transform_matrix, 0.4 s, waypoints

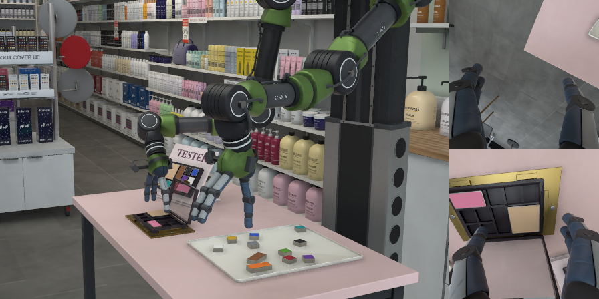R 432 -377 916, 0 0 -100, -30 -95 0, 124, tips 0 -71 146, 12 70 148, -12 69 148. L 736 220 1065, 30 0 -95, -95 0 -30, 126, tips 0 75 145, 12 -74 147, -12 -74 147. Base. Camera 1583 1071 1439, -69 -70 -19, -71 70 1
right matrix: 0.954 -0.301 -0.005 0.432 -0.301 -0.954 -0.001 -0.377 -0.004 0.002 -1.000 0.916; gripper: 0.124; thumb: 0.000 -0.071 0.146; index: 0.012 0.070 0.148; middle: -0.012 0.069 0.148
left matrix: 0.000 -0.954 0.299 0.736 -1.000 0.001 0.002 0.220 -0.002 -0.299 -0.954 1.065; gripper: 0.126; thumb: 0.000 0.075 0.145; index: 0.012 -0.074 0.147; middle: -0.012 -0.074 0.147
base: 0.000 0.000 0.000

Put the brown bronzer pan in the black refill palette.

right matrix: 0.958 -0.288 -0.006 0.434 -0.288 -0.958 0.000 -0.368 -0.005 0.002 -1.000 0.918; gripper: 0.114; thumb: 0.000 -0.064 0.145; index: 0.012 0.064 0.147; middle: -0.012 0.064 0.147
left matrix: 0.000 -0.954 0.299 0.736 -1.000 0.001 0.002 0.219 -0.002 -0.299 -0.954 1.065
